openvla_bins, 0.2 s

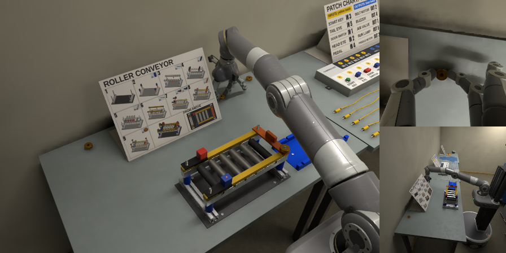R 142 -145 1357, -4 65 76, 80 -43 42, 24, tips 0 -27 176, 30 109 170, 0 20 178, -30 112 167. Base. Camera 1635, -1 -74 -67

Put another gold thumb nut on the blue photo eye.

130 124 122 128 128 128 15 128 128 128 128 129 128 128 128 128 128 124 130 128 128 128
